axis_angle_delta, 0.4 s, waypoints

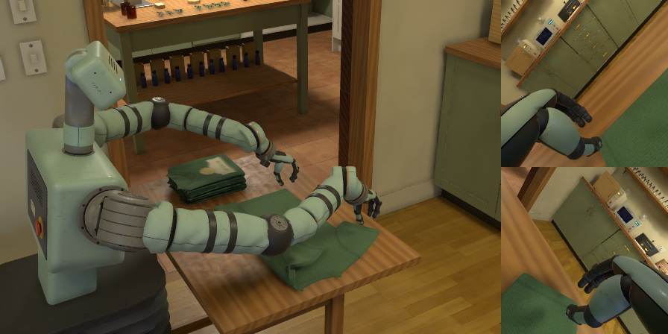R 753 -147 46, 12 3 -99, 96 25 13, 28, tips 13 20 104, 18 61 105, 3 62 104. L 687 156 42, 8 0 -100, -100 2 -8, 25, tips 13 -22 104, 17 -58 105, 3 -61 105. Base. Camera -128 -1206 903, 40 79 -45, 88 -47 -5

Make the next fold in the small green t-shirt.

right position: -1.1 0.5 -2.4; rotation: -0.14 0.49 0.86 12.1; gripper: 3.4; thumb: -0.1 -0.4 0.1; index: 0.0 0.2 0.1; middle: 0.0 0.0 0.1
left position: -1.6 0.0 -2.2; rotation: -0.06 1.00 0.02 1.9; gripper: 3.0; thumb: 0.0 0.3 0.0; index: 0.0 -0.2 0.0; middle: 0.0 0.0 0.0
base: 0.0 0.0 0.0
